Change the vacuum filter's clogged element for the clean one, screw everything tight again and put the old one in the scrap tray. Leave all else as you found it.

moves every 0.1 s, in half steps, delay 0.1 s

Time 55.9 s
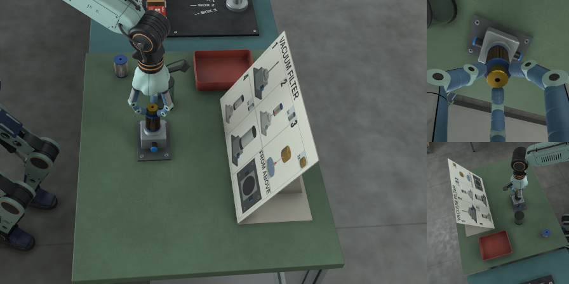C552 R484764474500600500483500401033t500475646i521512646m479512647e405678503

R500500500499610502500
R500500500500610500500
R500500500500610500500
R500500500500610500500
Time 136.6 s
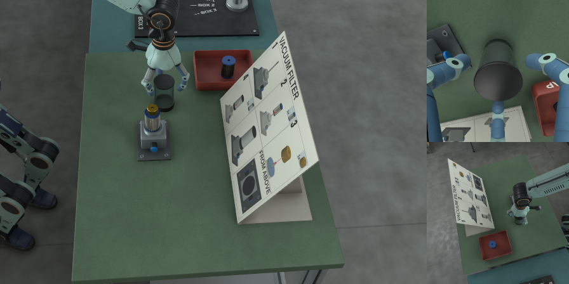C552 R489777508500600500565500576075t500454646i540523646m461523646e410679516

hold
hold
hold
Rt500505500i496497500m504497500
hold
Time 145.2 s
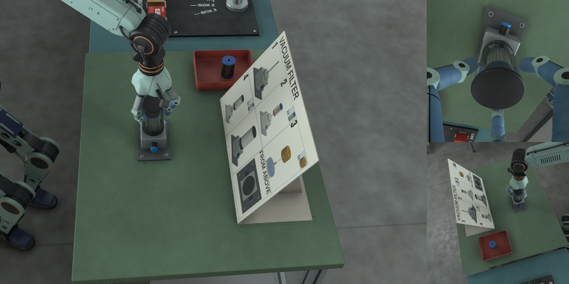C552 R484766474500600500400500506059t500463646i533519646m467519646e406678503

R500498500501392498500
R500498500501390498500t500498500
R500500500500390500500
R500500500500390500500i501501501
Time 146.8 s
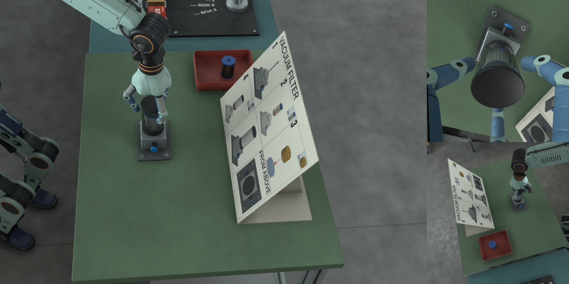C552 R484765475500600500599500511064t500460646i535520647m465520646e406678503

R500500500500392500500
R500500500500392500500
R500500500500390500500
R500500500500390500500
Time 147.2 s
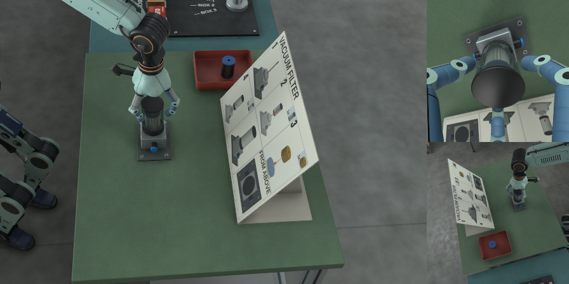C552 R484765474500600500559500581064t500460646i535520647m465520646e406678503

R500500500500388500500
R500500500501390498500
R500500500501392498500
R500498500498388499500
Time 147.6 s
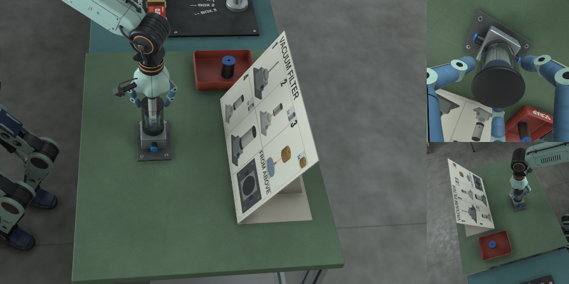C552 R484765474500600501480499598064t500460646i535520647m465520646e406678503

R500498500498390499500
R500500500500396500500
R500500500500436500500
R500500500
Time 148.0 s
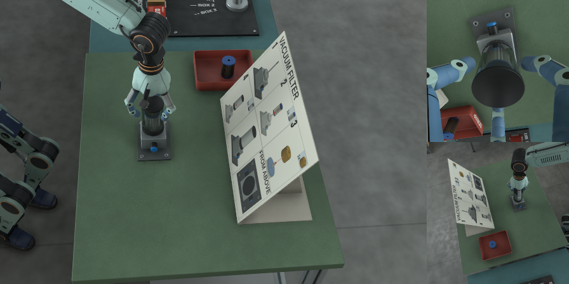C552 R484765474500600500417500556064t500460646i535520647m465520646e406678503

hold
hold
Rt500504501i495497500m504498501
hold
Rt500504500m504498500
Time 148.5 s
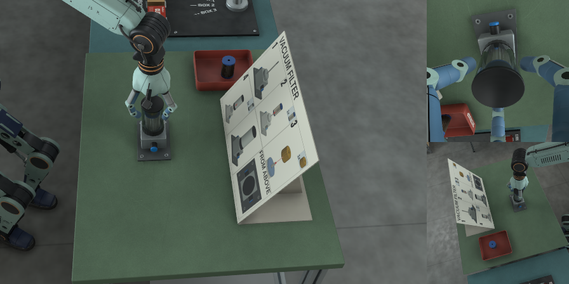C552 R484765474500600500415500553060t500462647i533519647m467519647e406678503

R500500500500502500500t500505500i495497500m505497500
Rt500502499i498499499m502499499
R500500500500510500500t500509497i488493496m512493496
R500500500500548500500t500518494i478487491m522487491
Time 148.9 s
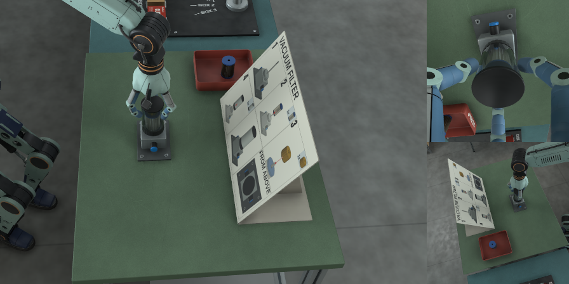C552 R484765474500600500416500554055t500464647i531518647m469518647e406678503

R500500500500588500500t500523492i471484487m528483487
R500500500500606500500i472484487
R500500500500610500500m526484488
R500500500500612500500
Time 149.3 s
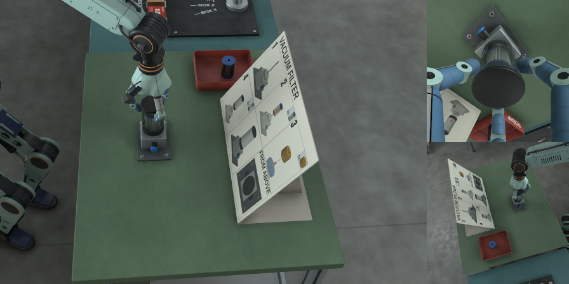C552 R484765474500600500466500594052t500466646i530517646m471518646e406678503

R500500500502610501500
R500500500502610501500
R500500500500608500500
R500500500500610500500
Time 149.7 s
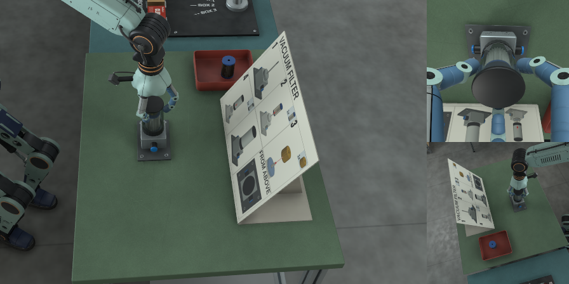C552 R484766474500600500547500588052t500466646i530517646m471518646e406678503

R500500500500610500500
R500500500502610501500
R500500500502610501500
R500500500500610500500
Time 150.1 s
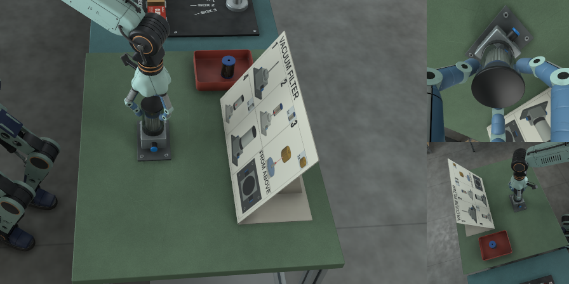C552 R484766474500600500597500524052t500466646i530517646m471518646e406678503

R500500500500610500500
R500500500500610500500
R500500500500608500500
R500500500500610500500
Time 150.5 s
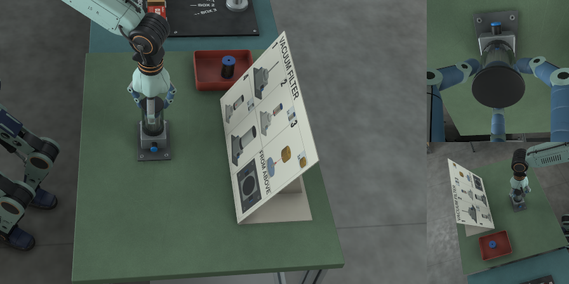C552 R484766475500600500583500444052t500466646i530517646m471517646e406678503

R501500498502610501500
R501500498502610501500
R501500498500608500500
R500500500500610500500
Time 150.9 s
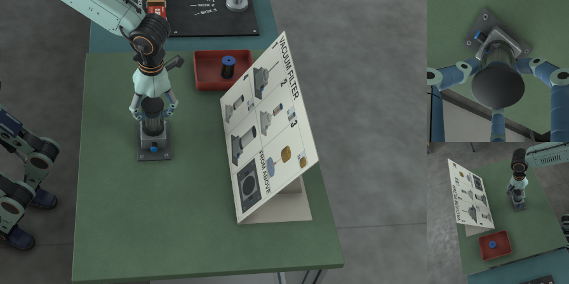C552 R484766475500600500514500401052t500466646i530517646m471517646e406678503

R500500500500610500500
R501500498499608502500
R500500500499610502500
R500500500500610500500
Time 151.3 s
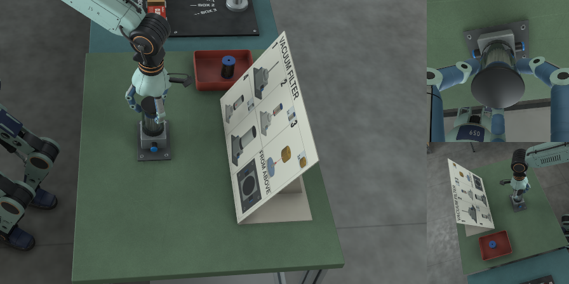C552 R484766475500600500437500422052t500466646i530517646m471517646e406678503

R500500500500612500500
R500500500500612500500
R500500500500604500500
R500500500500564500500
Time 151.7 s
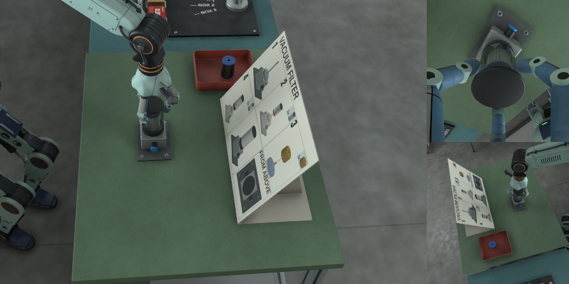C552 R484766475500600500400500494052t500466646i530517646m471517646e406678503

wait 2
R500500500500500500500
hold
Rt500517494i478488491m520487492
Rt500506499i492496498m507495498
R500500500502498501500t500499500i501500500m499500500
Rt500497500i503501500m498502500
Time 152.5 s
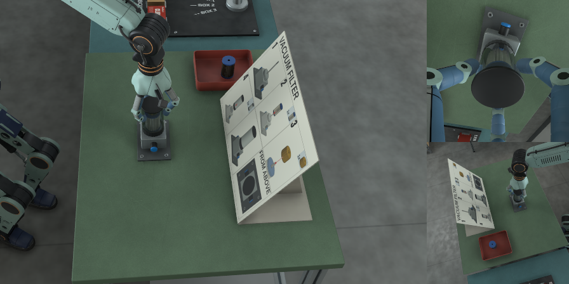C552 R484766475500600500401500513053t500466646i530517646m470517646e406678503

R500500500500490500500t500496500i503502500m497502500
R500500500498452499500
R500500500500412500500i502501500m498501500
R500500500500394500500
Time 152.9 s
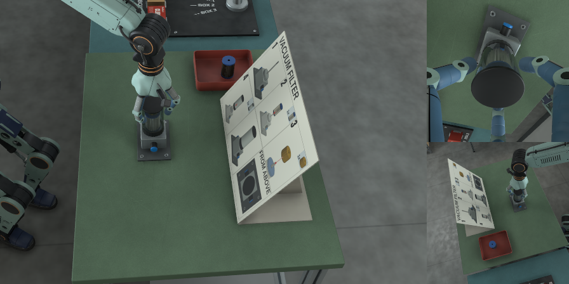C552 R484766475500600500400500497060t500461647i533519647m467519647e406678503

R501500498501390498500t500499500
R500498500501390498500m499500500
R500500500500390500500
R500500500500390500500
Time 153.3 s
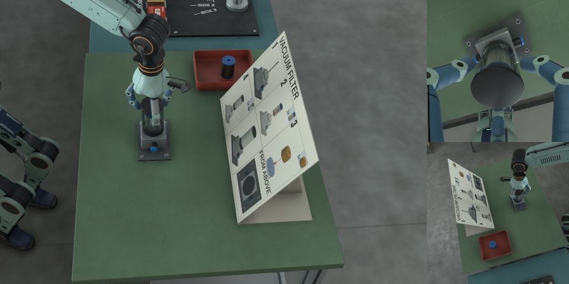C552 R484766475500600500434500425063t500460647i534520647m466520647e406678503

R500500500500392500500
R500500500501390498500
R500500500501390498500
R500500500500392500500
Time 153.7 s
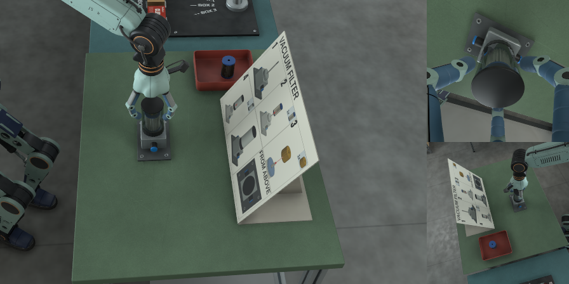C552 R484766475500600500512500401063t500460647i534520647m466520647e406678503

R500500500500388500500
R500500500500388500500
R500500500501388498500
R500500500501390498500
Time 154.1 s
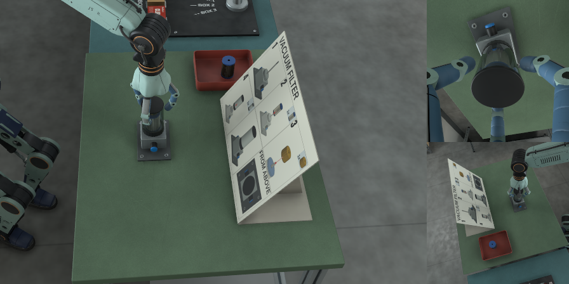C552 R484766475500600500582500442063t500460647i534520647m466520647e406678503

R500500500498392499500
R500500500498390499500
R500500500500390500500
R500500500500388500500
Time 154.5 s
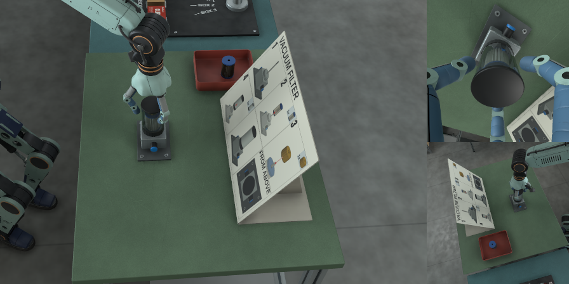C552 R484766475500600500598500521063t500460647i534520647m466520647e406678503

R500500500500390500500
R500500500500390500500
R500500500500388500500
R500500500500390500500
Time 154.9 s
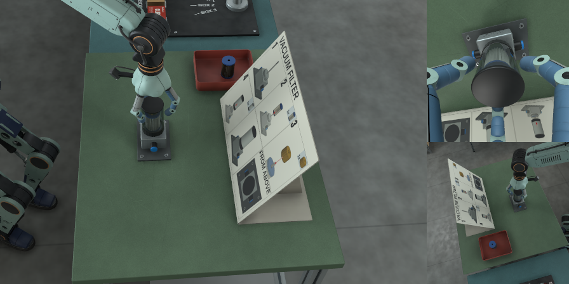C552 R484766475500600500550500587063t500460647i534520647m466520647e406678503

R500500500498392499500
R500500500500388497500
R500500500500390500500
R500500500500388500500
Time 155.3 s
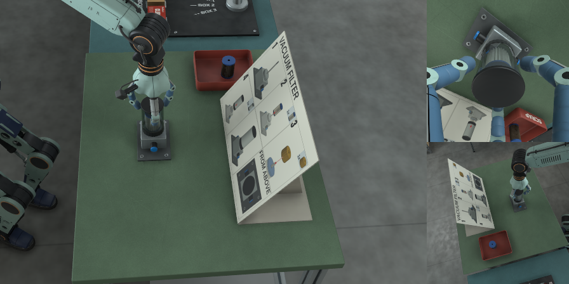C552 R484766475500600500469500595063t500460647i534520647m466520647e406678503

R500500500500398500500
R500500500500436500500
R500500500500478500500
hold
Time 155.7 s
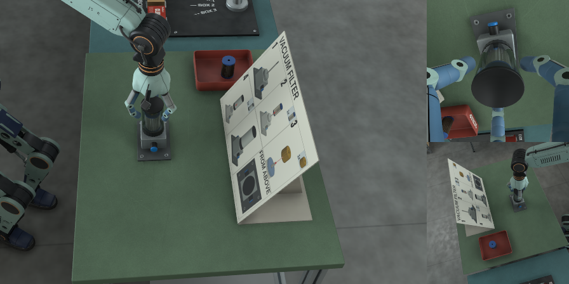C552 R484766475500600500416500554063t500460647i534520647m466520647e406678503

hold
Rt500505500i496498500m504498500
R500500500500502500500
Rt500505500i496498500m504498500
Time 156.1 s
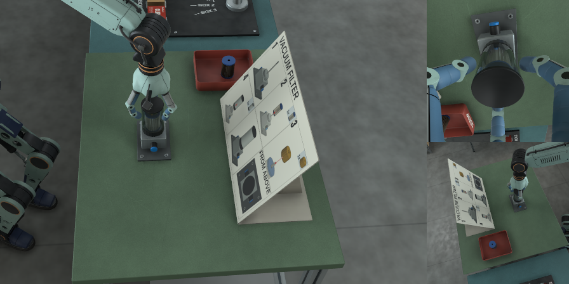C552 R484766475500600500415500552059t500463647i533519647m467519647e406678503

R500500500500502500500t500501500i496497500m504498500
Rt500505499i494497499m506497499
R500500500500510500500t500513496i484491494m516490494
R500500500500548500500t500522492i475486488m525485488
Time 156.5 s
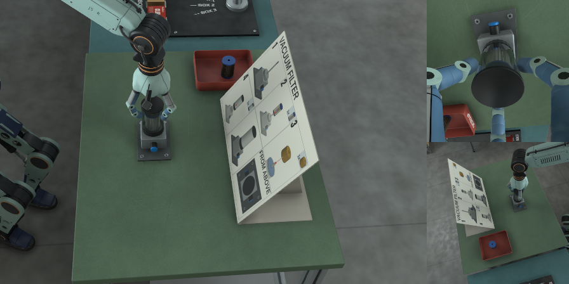C552 R484766475500600500416500554055t500464647i531517647m470518647e406678503

R500500500500590500500t500523491i473485487m527484487
R500500500500608500500t500522492m526484488
R500500500500608500500
R500500500500610500500
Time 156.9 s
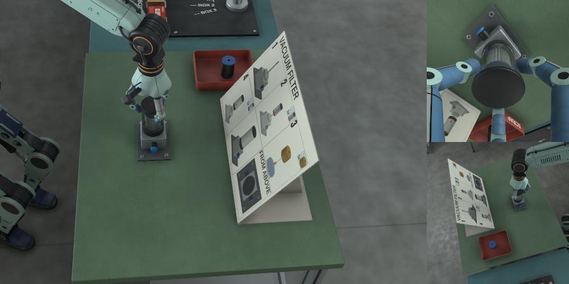C552 R484766474500600500466500594052t500466646i530517646m471518646e406678503

R500500500500612500500m525483488
R500500500502610501500
R500500500502610501500
R500500500499610502500
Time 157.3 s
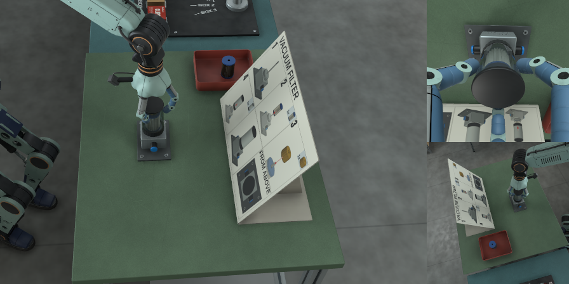C552 R484766474500600500548500588052t500466646i530517646m471518646e406678503

R500500500499610502500
R500500500500608500500
R501500498500612500500
R501500498502612501500
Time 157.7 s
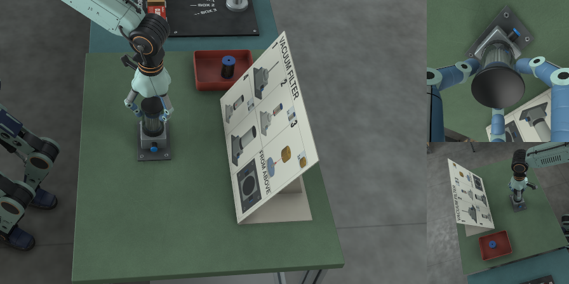C552 R484766475500600499597500525052t500466646i530517646m471518646e406678503

R500500500502610501500
R500500500500610500500
R500500500500610500500
R501500498500612500500
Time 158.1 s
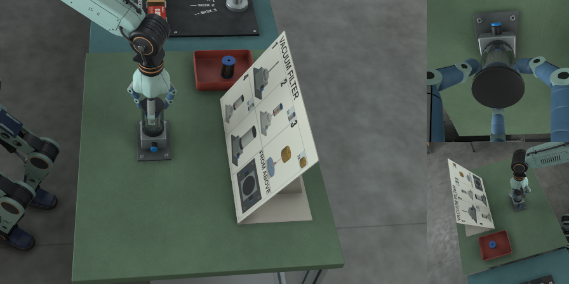C552 R484766475500600500583500444052t500466646i530517646m471517646e406678503

R501500498500610500500
R500500500500610500500
R500500500500610500500
R500500500500612500500
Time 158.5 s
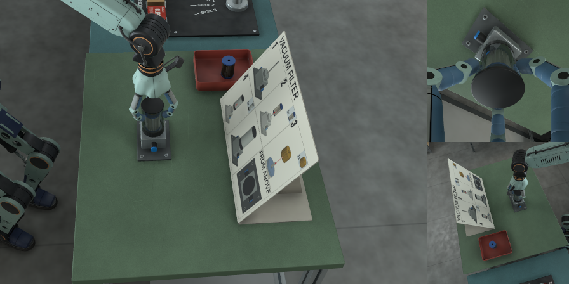C552 R484767475500600500514500401052t500466646i529517646m471517646e406678503

R500500500500610500500
R500500500502610501500
R500500500502610501500
R500500500500612500500
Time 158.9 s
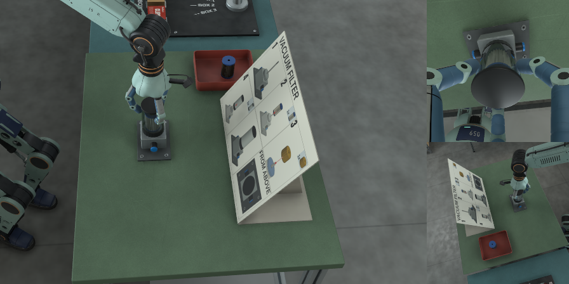C552 R484767475500600500436500423052t500466646i529517646m471517646e406678503

R500500500500610500500
R500500500500610500500m525482488
R500500500499604502500
R500498500500564500500
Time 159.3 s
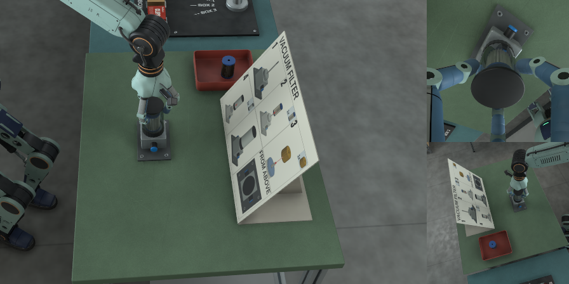C552 R484767475500600500400500496052t500466646i529517646m470517646e406678503

R500498500500522500500
hold
hold
hold
hold
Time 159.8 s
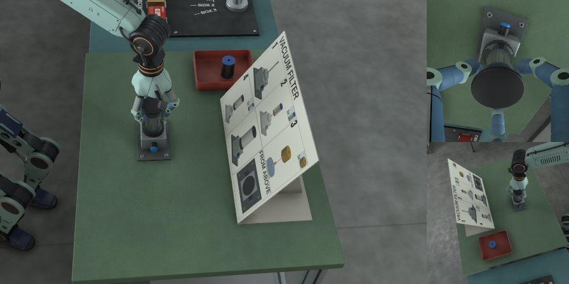C552 R484767475500600500401500514052t500466646i529517646m470517646e406678503

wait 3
Rt500511497i486492496m514491496
R500498500500498500500t500499500i499500500m501500500
Rt500498500i502501500m498501500
R500498500500490500500t500496500i503502500m497502500
R500498500500454500500
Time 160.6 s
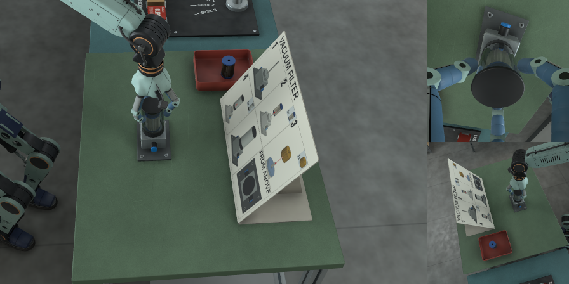C552 R484767474500600500401500512057t500463646i531519646m468518647e406678503

R500500500500416500500t500499500
R500502500500400500500t500499500i502500500m499501500
R500500500501396498500i502500500m499501500
R500500500501394498500
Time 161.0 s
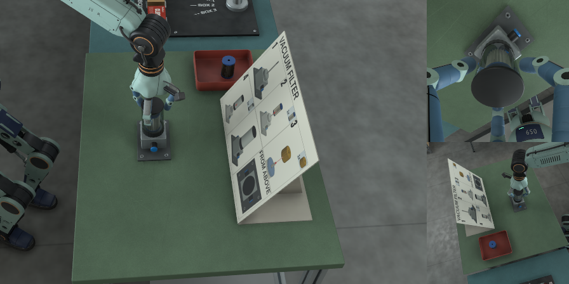C552 R484767475500600500412500453061t500461646i533520646m467519647e406678503

R500500500500394500500
R500500500500396500500
R500500500500394500500
R500500500501396498500
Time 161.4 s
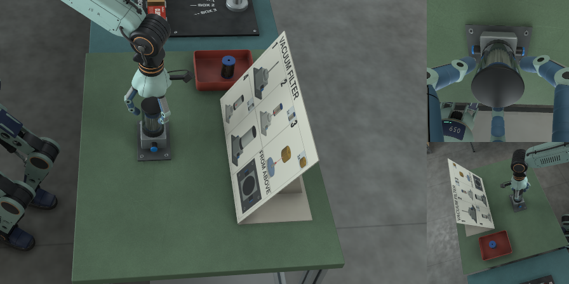C552 R484766475500600500472500404062t500461646i534520646m466520647e406678503

R500500500501394498500
R500500500500398500500
R500500500500396500500
R500500500500394500500
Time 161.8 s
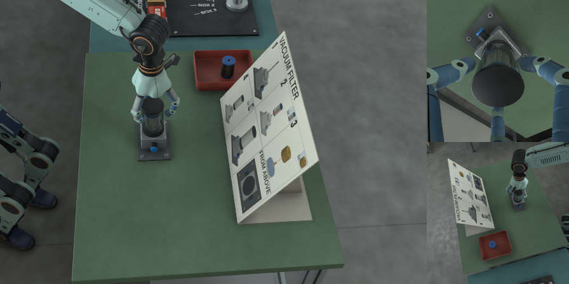C552 R484766475500600500549500413062t500461646i534520646m466520647e406678503

R500500500500404500500
R500500500500440500500
hold
hold
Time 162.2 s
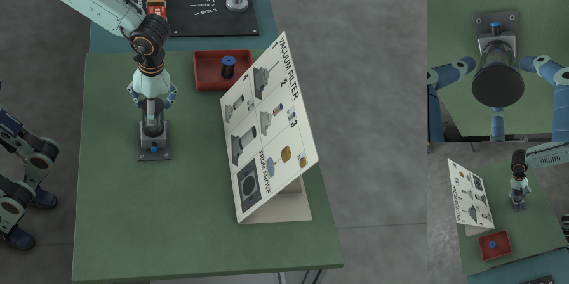C552 R484766475500600500588500453062t500461646i534520646m466520647e406678503

hold
hold
hold
R500502500
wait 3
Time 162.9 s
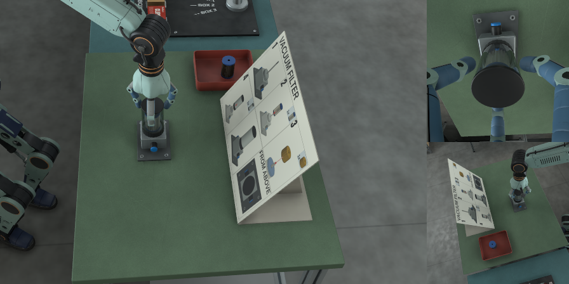C552 R484767475499600500588500452062t500461646i534520646m466520647e406679503

Rt500504500i496498500m504497500
hold
Rt500504500i496498500m504498500
R500500500500502500500t500499500i500500501m504498500
Rt500507498i490494497m510495497
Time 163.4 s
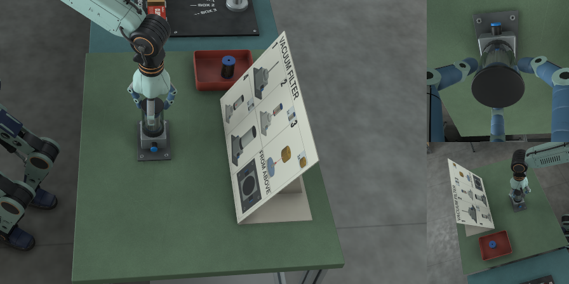C552 R484767475499600500588500452056t500464646i532518647m469518647e406679503

R500500500500510500500t500516495i480488492m520489492
R500500500500544500500t500523492i472484487m527484487
R500500500500582500500
R502500501500598500500
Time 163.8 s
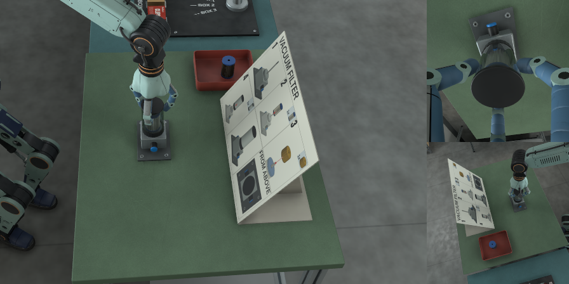C552 R484767474499600500574500433052t500466646i530517646m471517646e406679503

R502498501500600500500
R500498500500602500500
R500500500500602500500
R502500501500602500500
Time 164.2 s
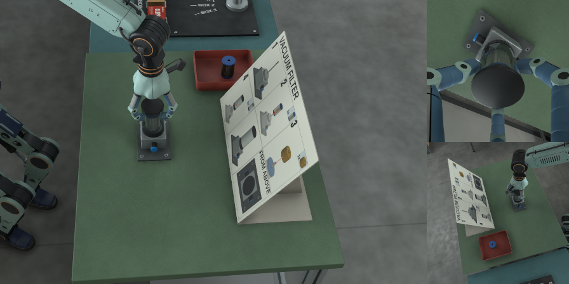C552 R484767474500600500507500400052t500465646i530517646m471517646e406679502

R502498501499600502500
R500498500499586502500
R500500500500570500500
R501498498500558500500
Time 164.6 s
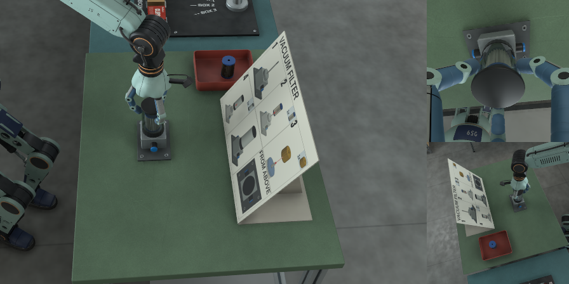C552 R484767475500600500442500419052t500466646i530517646m472517646e406678503

R501498498500550500500
R501500498500540500500i472487488m524482488
R501498498500530500500
R501498498499518502500i471489488m522480488
